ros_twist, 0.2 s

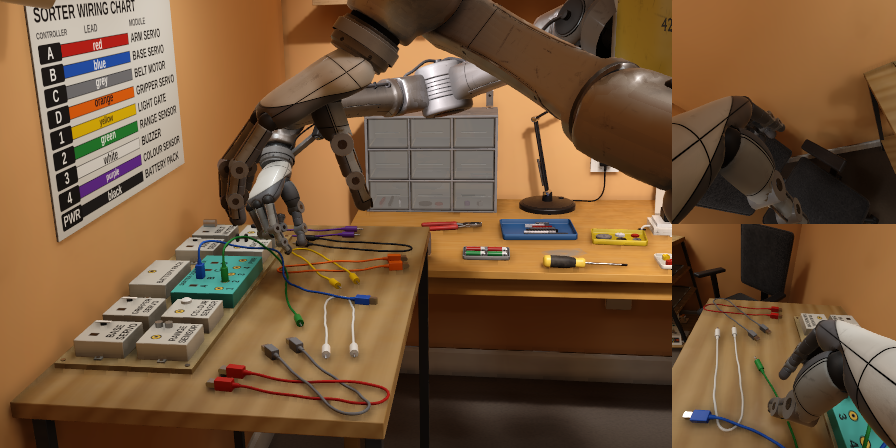R 561 -376 107, -31 30 -90, 72 69 -1, 15, tips 15 29 134, 17 72 136, 7 47 80, -11 44 71. L 638 218 338, 0 0 -100, -100 0 0, 104, tips 9 10 133, 25 -112 135, 6 -113 135, -11 -113 131. Base. Camera 757 989 545, -19 -94 -28, -98 21 -4

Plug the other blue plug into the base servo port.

right_twist: {linear: {x: -0.086, y: 0.023, z: -0.047}, angular: {x: 0.54, y: 0.58, z: 0.61}}
right_gripper: {position: 0.015}
right_thumb: {thumb_x: 0.000, thumb_y: 0.000, thumb_z: 0.000}
right_index: {index_x: 0.000, index_y: 0.000, index_z: 0.000}
right_middle: {middle_x: 0.000, middle_y: 0.000, middle_z: 0.000}
right_ring: {ring_x: 0.000, ring_y: 0.000, ring_z: 0.000}
left_twist: {linear: {x: 0.000, y: 0.000, z: 0.000}, angular: {x: 0.00, y: 0.00, z: 0.00}}
left_gripper: {position: 0.104}
left_thumb: {thumb_x: 0.000, thumb_y: 0.000, thumb_z: 0.000}
left_index: {index_x: 0.000, index_y: 0.000, index_z: 0.000}
left_middle: {middle_x: 0.000, middle_y: 0.000, middle_z: 0.000}
left_ring: {ring_x: 0.000, ring_y: 0.000, ring_z: 0.000}
cmd_vel: {linear: {x: 0.000, y: 0.000}, angular: {z: 0.00}}
